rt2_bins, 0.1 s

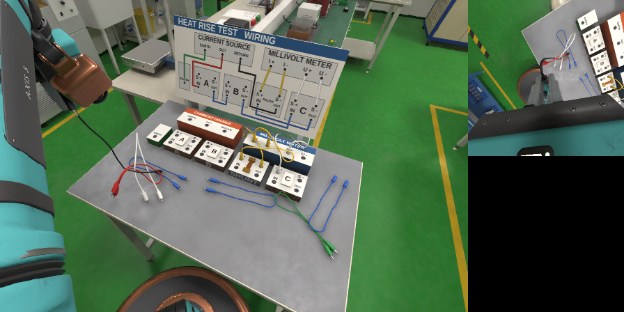R 363 239 1206, 8 16 -98, 89 -46 0, 12. Camera 67 -167 1484, 64 13 -76, 21 -98 2

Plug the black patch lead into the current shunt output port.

0 127 128 136 135 123 125 255
